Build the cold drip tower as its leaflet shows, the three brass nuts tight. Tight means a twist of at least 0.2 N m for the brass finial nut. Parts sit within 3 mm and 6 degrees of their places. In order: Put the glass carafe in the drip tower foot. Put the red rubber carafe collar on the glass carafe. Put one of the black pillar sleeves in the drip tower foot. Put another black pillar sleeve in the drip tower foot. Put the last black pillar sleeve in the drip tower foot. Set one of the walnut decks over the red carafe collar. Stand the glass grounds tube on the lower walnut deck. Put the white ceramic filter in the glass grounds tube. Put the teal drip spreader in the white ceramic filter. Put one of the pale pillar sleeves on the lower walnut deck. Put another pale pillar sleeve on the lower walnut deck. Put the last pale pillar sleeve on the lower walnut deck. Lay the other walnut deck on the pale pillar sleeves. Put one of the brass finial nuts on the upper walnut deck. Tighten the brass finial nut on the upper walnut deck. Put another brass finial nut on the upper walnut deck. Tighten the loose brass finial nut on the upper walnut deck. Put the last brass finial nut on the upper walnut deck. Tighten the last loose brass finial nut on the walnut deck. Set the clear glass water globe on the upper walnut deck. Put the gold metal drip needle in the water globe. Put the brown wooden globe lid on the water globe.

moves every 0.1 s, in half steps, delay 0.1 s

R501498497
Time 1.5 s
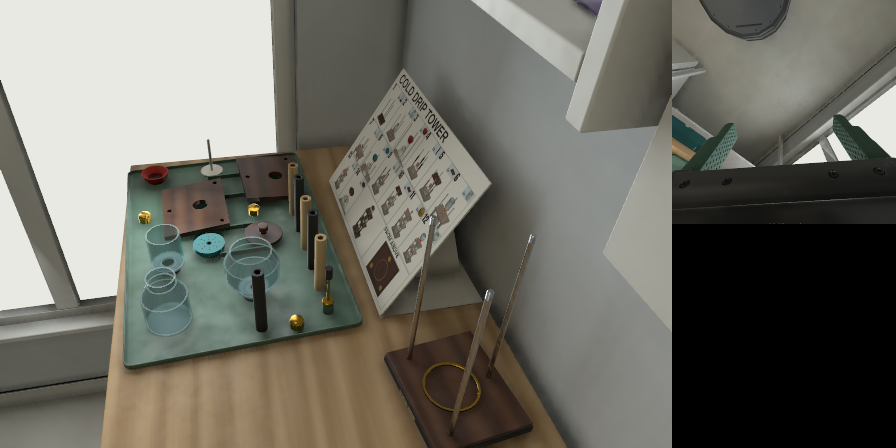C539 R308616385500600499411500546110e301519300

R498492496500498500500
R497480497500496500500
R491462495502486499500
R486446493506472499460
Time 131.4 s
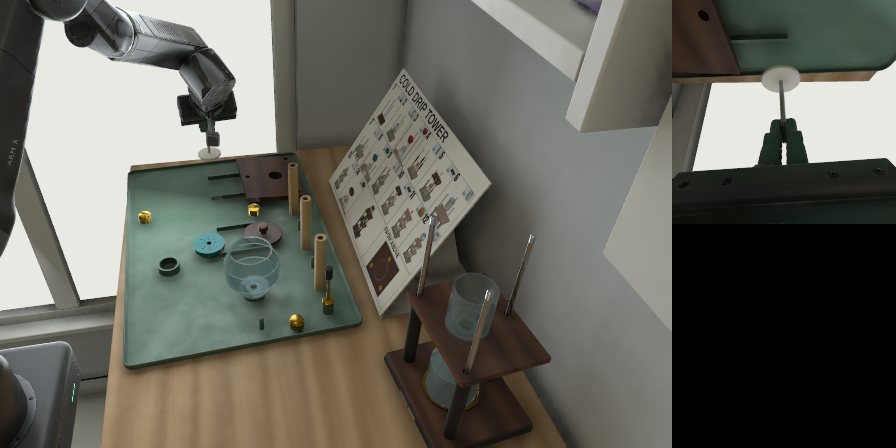C539 R435649522479577560405500467005e411545422

R549414435496510500500
R561418423493516499500
R566422414492522497500
R566426410491528495500
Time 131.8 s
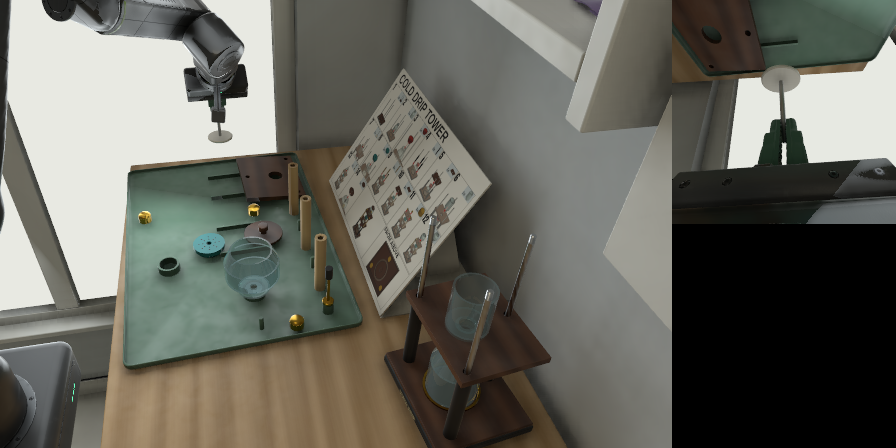C539 R448631506487580559402500478005e411534406

R567430407489532496500
R567434407490534498500
R572434407492536497500
R574434408493540494500
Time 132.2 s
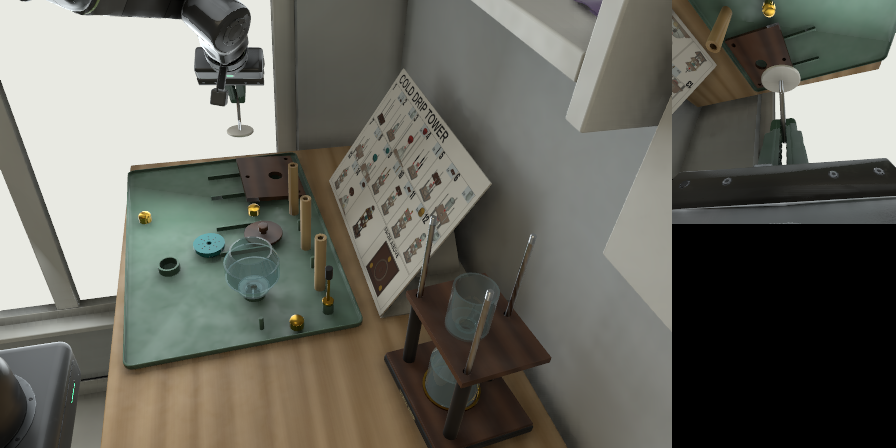C539 R461618489501583556400501500005e409527394

R574438407495540494500
R571442406496542495500
R575444404497542497500
R577446400498542496500
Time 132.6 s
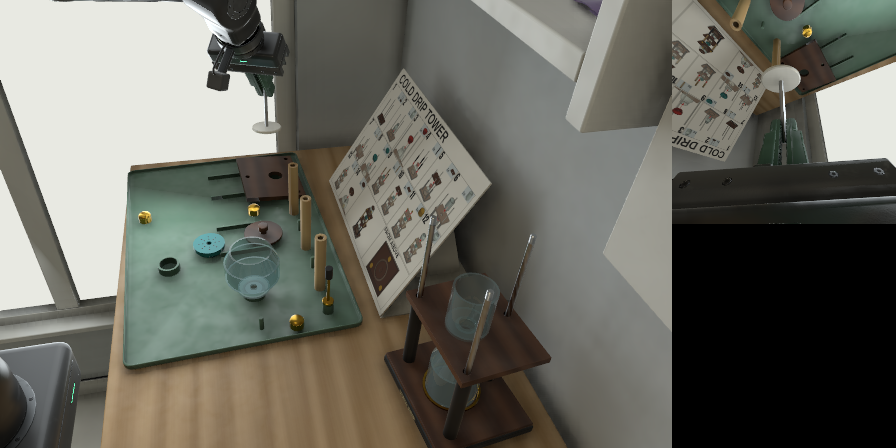C539 R477605469519585550405505529005e405521380

R577446400500544496500
R577448399502544495500
R577450394503542497500
R578454391504542498500
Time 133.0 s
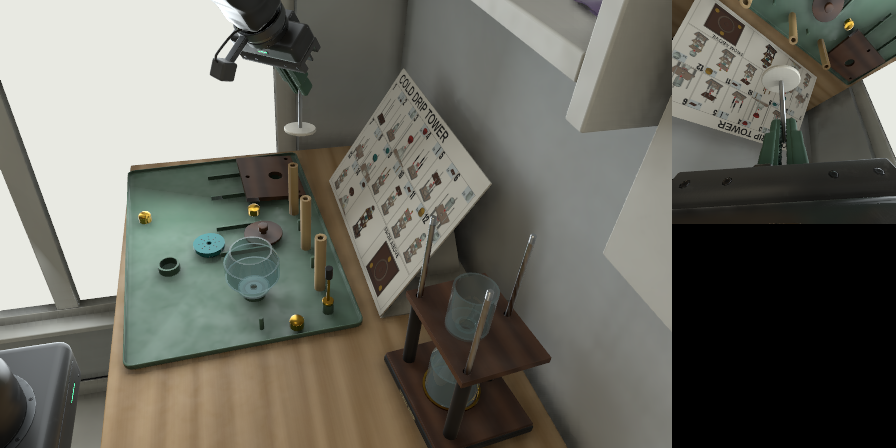C539 R493594447536584542418507558005e402518370

R580460392505542496500
R582466396505540496500
R583470398506538495500
R585474397506536495500
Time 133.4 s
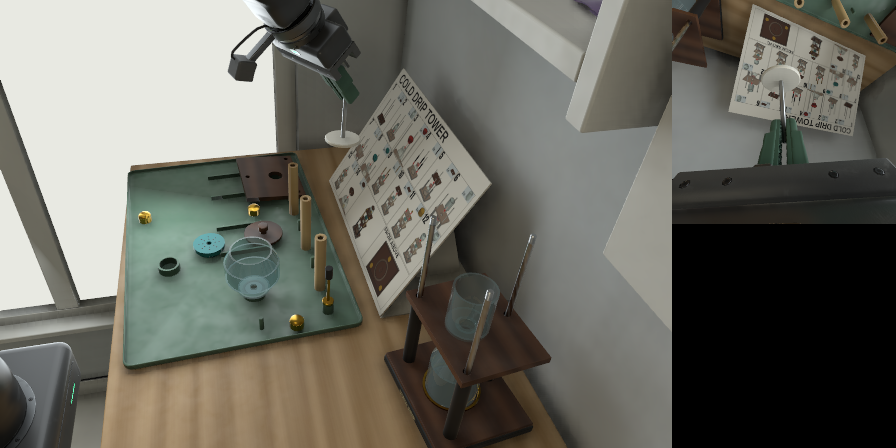C539 R513585422550581531442505581005e403517363

R585478393507534497500
R586486390507530497500
R584498391506524495500
R581510394505520496500
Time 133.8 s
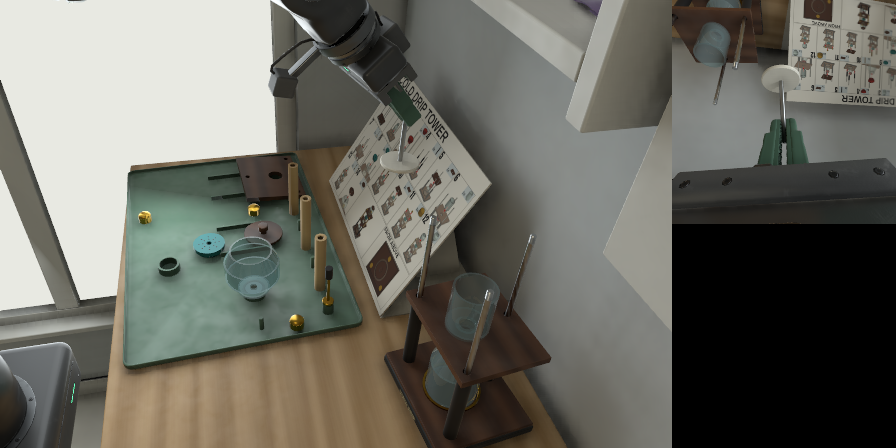C539 R531582399558578524461501592005e409518361

R575522404503514497500
R565536417501508497500
R549560435
R535578451
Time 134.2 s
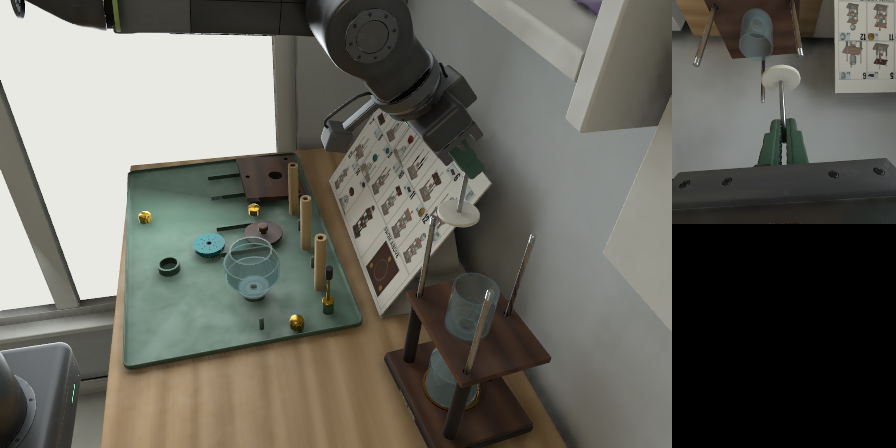C539 R544588382561577521467500594005e417520360

R525580469
R519572478500502500500
R512552488
R505530491
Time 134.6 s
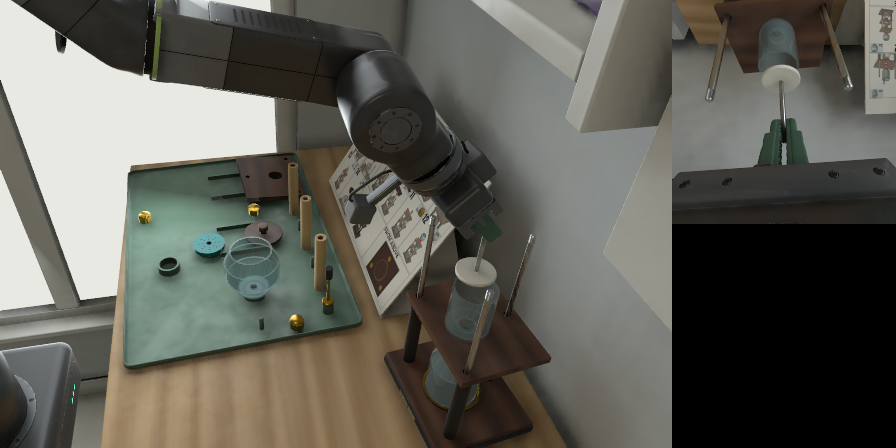C539 R550605376561577520468500595005e427524360

R498512496
hold
hold
hold
hold
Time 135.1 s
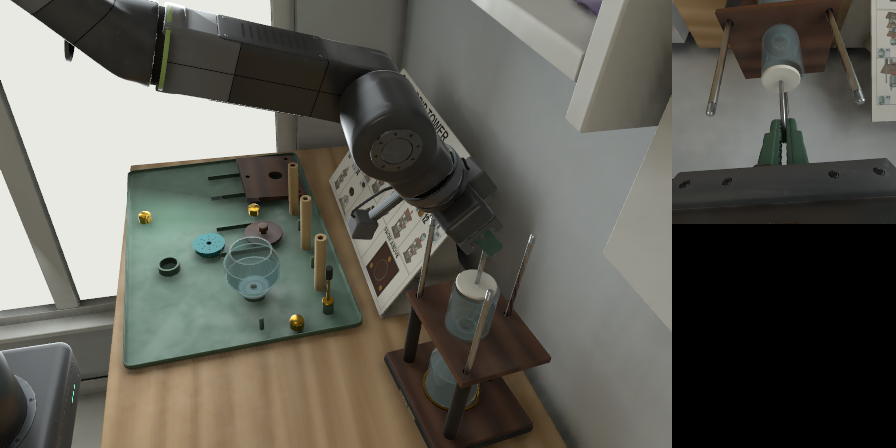C539 R550608375561577520468500595005e430524360

hold
R496498502
hold
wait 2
R501502502
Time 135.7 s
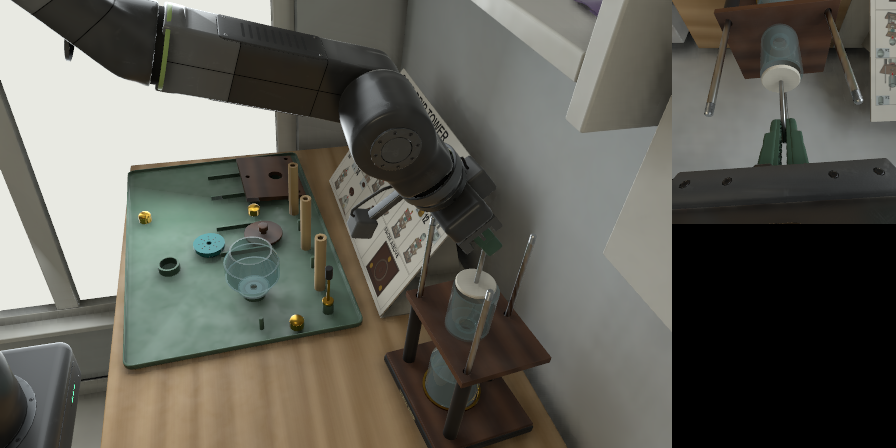C539 R550608375561577520468500595005e429524361

R502506504
R501506502
R498502501
hold
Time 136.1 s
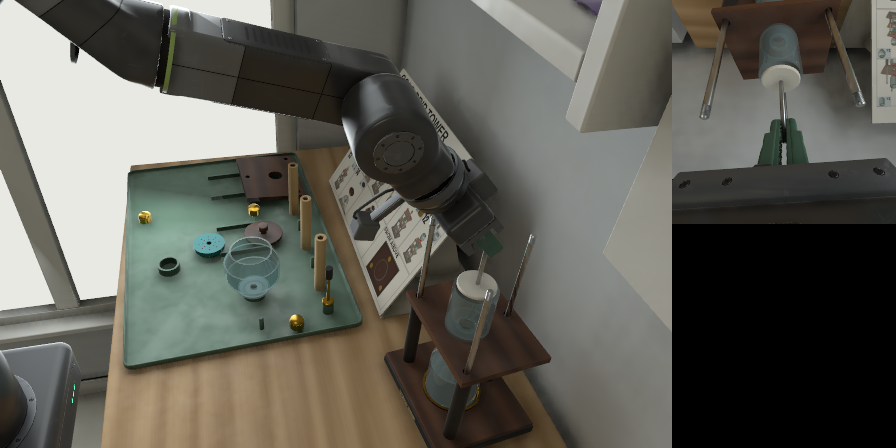C539 R551609376561577520468500595005e430525361

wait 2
R498500501499500498500
R501502502
R500506500
R499508498
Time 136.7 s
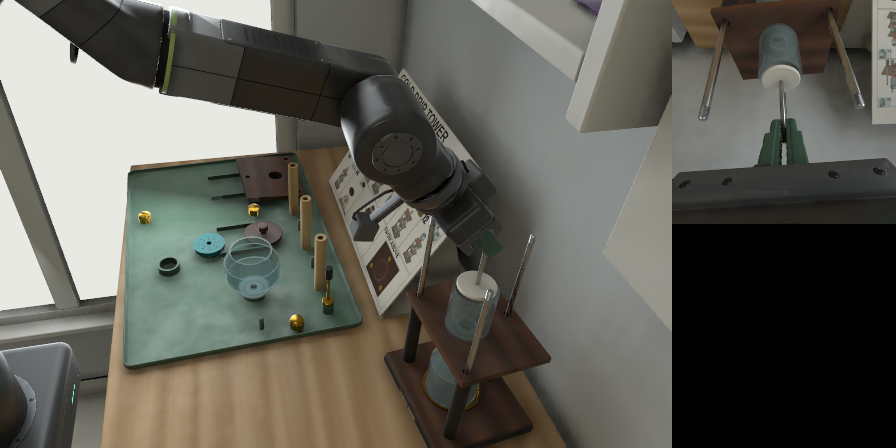C539 R551609376561577520468501595005e431525361

R497506499
R497504499
hold
hold
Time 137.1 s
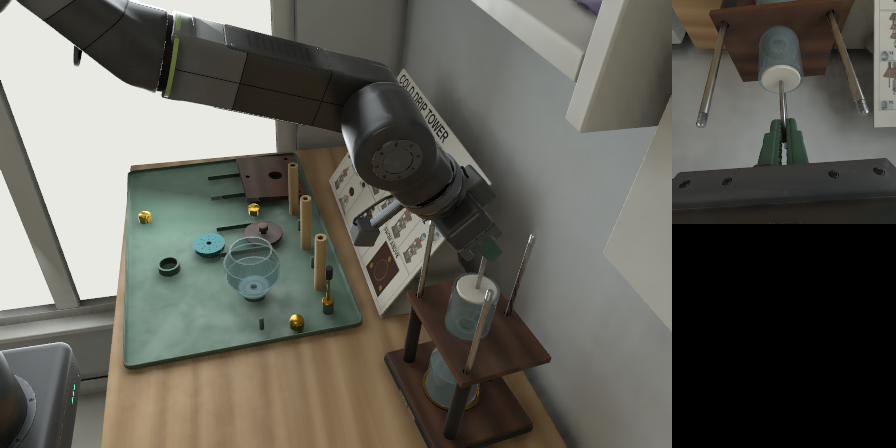C539 R551611376561576520468501595005e431525361

hold
R498508501
R498520501
R497534499
R497542497
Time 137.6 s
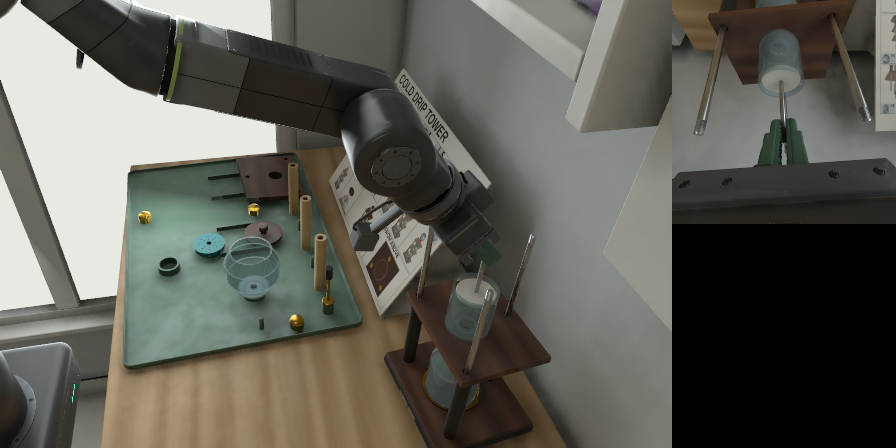C539 R551614376561577520468501595005e433526362

R497544499
R497540499
R498530501
R499520498
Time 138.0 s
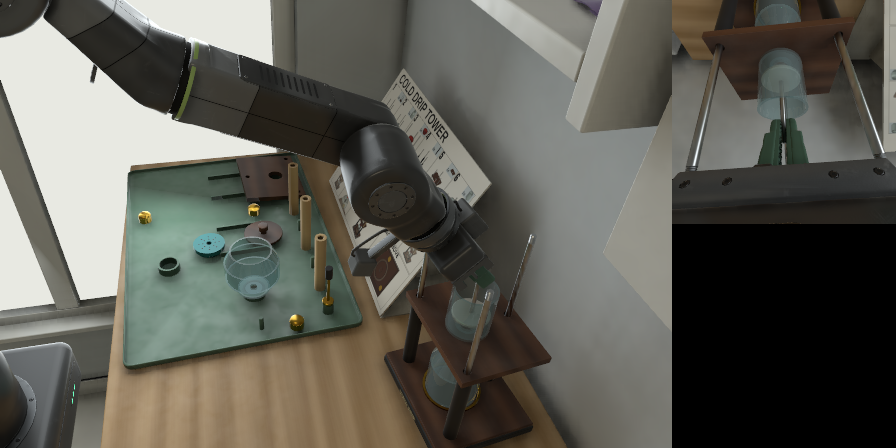C539 R551623376561576520468501595005e436528362

R497510499
R497502499
hold
hold
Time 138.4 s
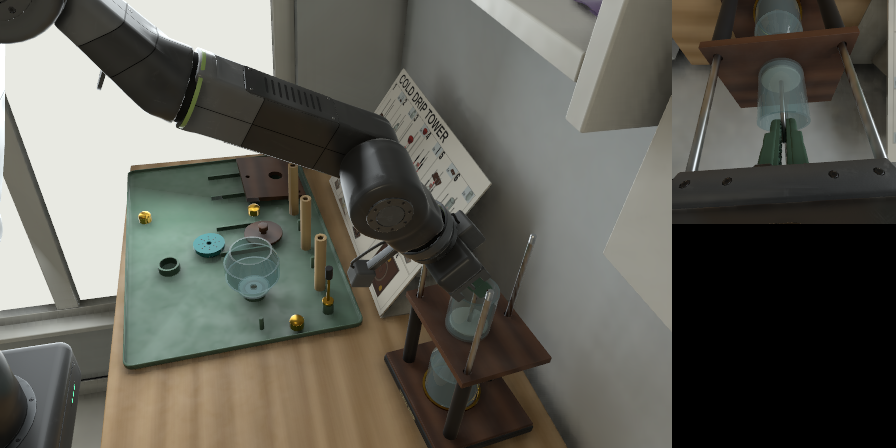C539 R551626376561577520468501595005e438529363

R498498501500500500514
R498498501502500499511
hold
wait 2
R497498499
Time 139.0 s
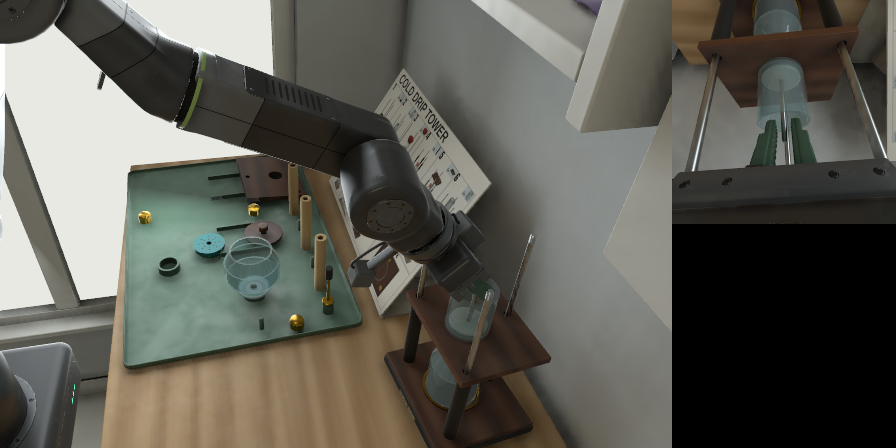C539 R551626376561576521468500595016e438529363

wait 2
R488492497
R475484494498498501500
R453472493496496502500
R434466495495492503500
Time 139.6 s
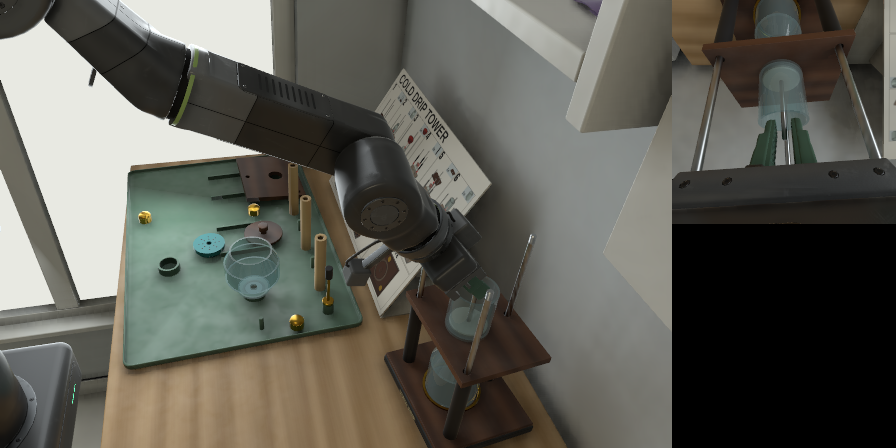C539 R548624375561577520467501594016e433526361

R412468510490484502500
R397476525485476505500
R389490540480466509500
R387502550478458510500
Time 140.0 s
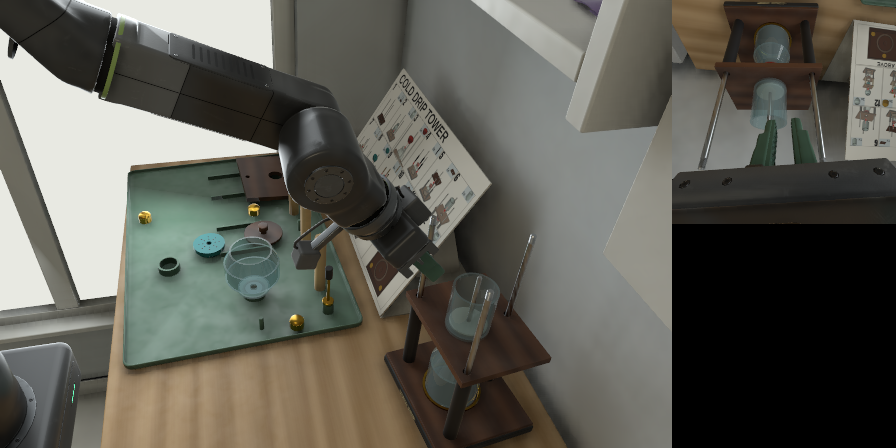C539 R528618379556580522454508588016e416519360

R392514561476450511500
R399522568476446511500
R407528576476446511500
R410532581478446510540
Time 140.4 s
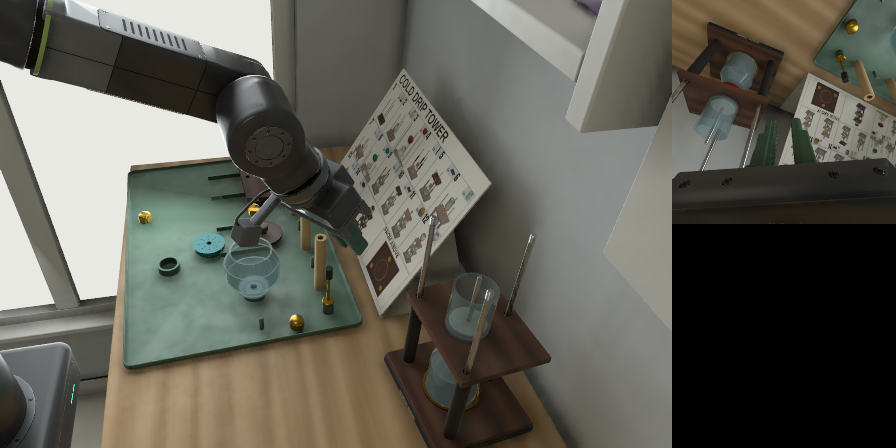C539 R506621392541588525425517564016e406517361

R411536585481446511540
R417538587484446512540
R420542590485448511540
R422544589485452511540
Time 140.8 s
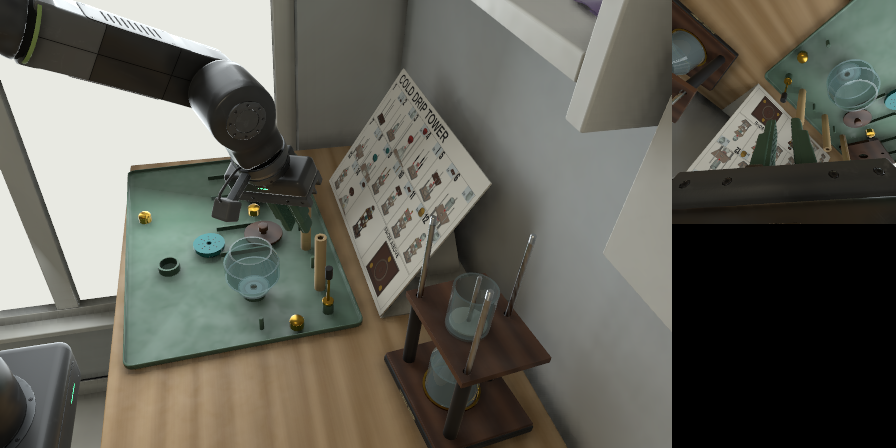C539 R487629410524594525405517527024e406518367

R423546586485456511540
R425550585487458510500
R424554584489462509500
R424560584489466509500
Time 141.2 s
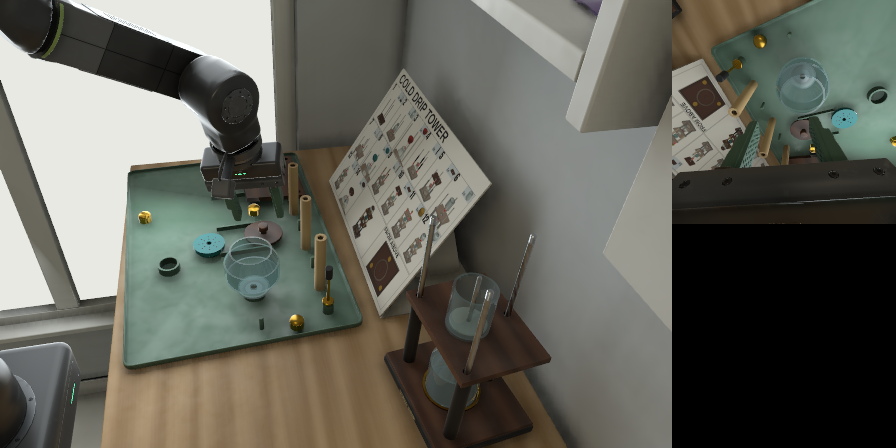C539 R473638427512597520401512498056e408520375

R427564580492468510500
R429570575492472510500
R434576566493478508500
R440580556496484506500
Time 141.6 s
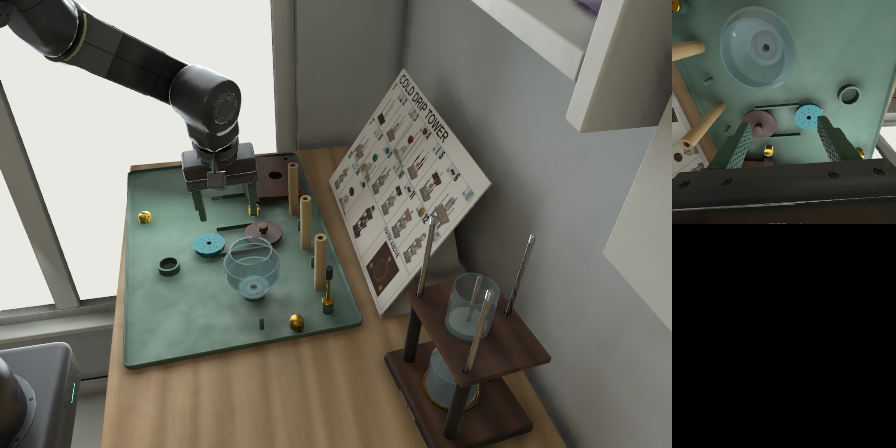C539 R455654446500599513404504472075e411528396

R456574538
R470564525501496502500
R480544514
R488524508
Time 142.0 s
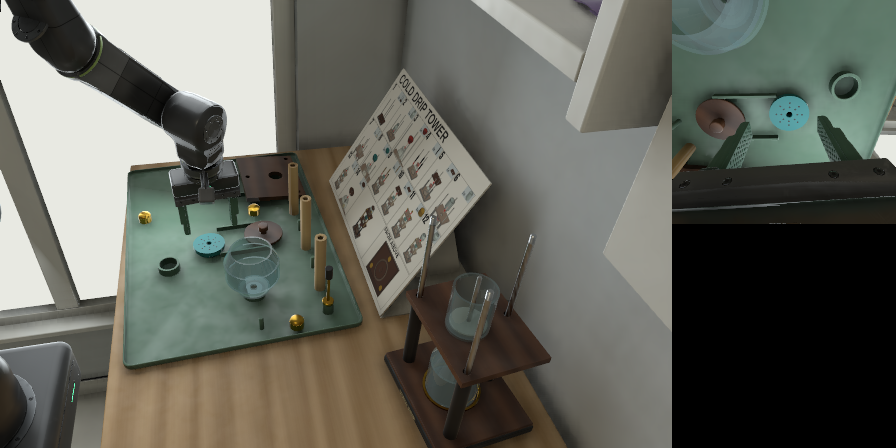C539 R447668453497599511406501466075e412534406

R495508503500500500500
hold
hold
hold
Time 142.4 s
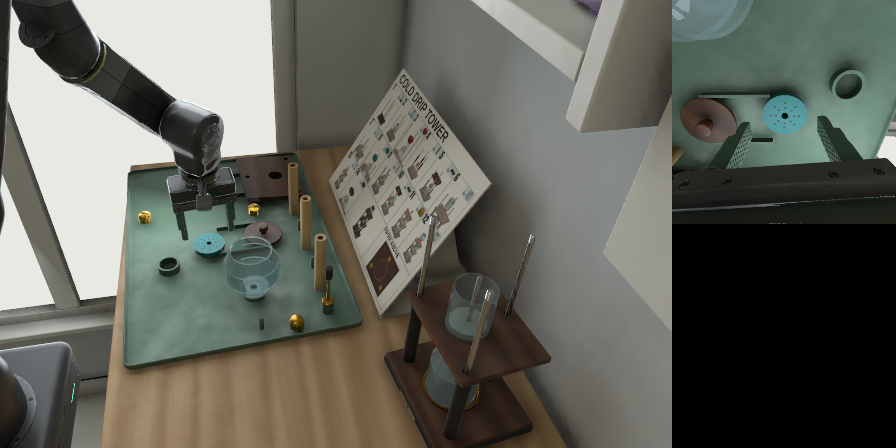C539 R446671455497599511406501466075e413536409

hold
hold
R501500497
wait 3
R499506498
R497514499
R496526500
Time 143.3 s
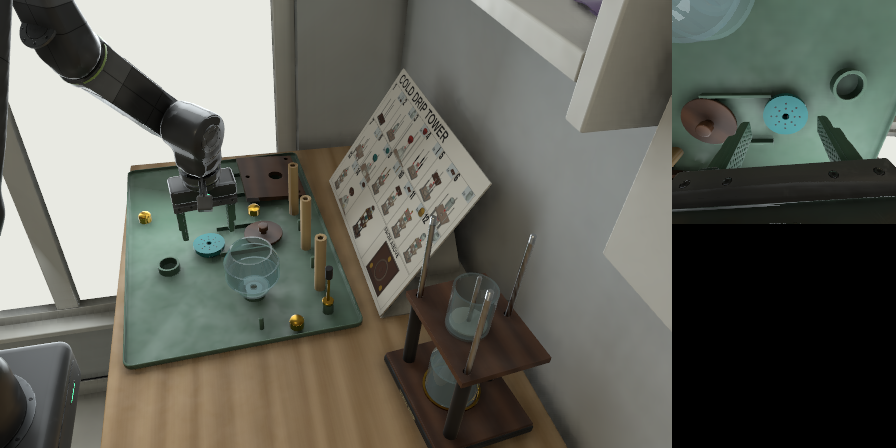C539 R446672455497599511406501466075e413536409

R494534501
R494532501
R496522500
hold
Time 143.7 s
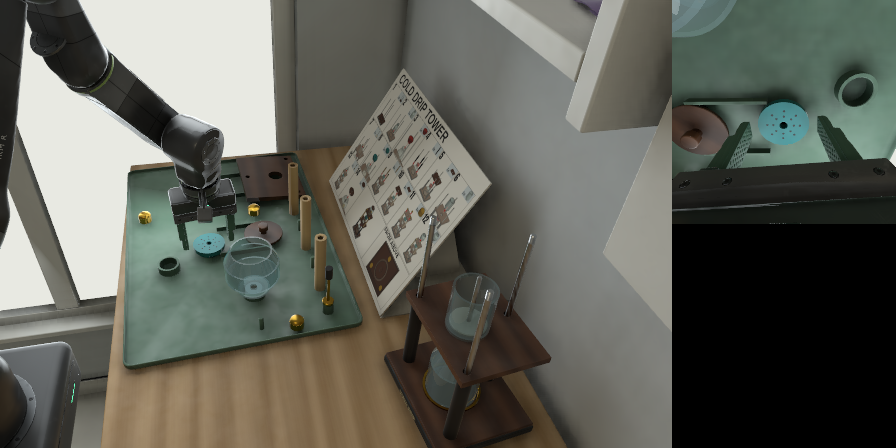C539 R445678455497599511406501466075e414540414

R499502498
R499498498501500502460
R499498498501500502460
R501498497500500500460
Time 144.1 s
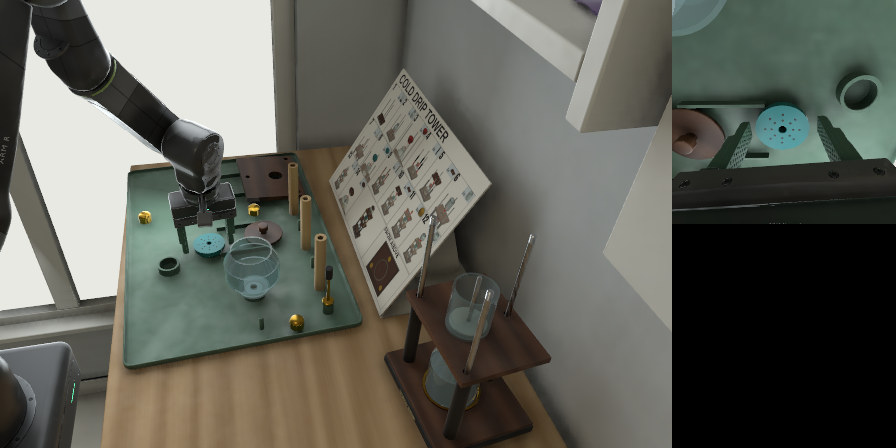C539 R445680455496599511406501466075e415541415

hold
R499498498500500500460
R499498498500500500490
R499498498500500500490
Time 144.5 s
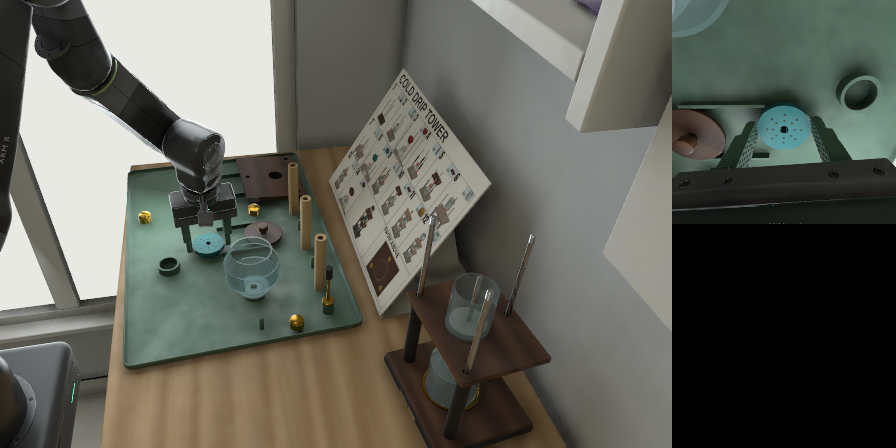C539 R445680455496599511406500466061e415541415

R499500498500500500490
hold
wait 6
R500484500
R500466500
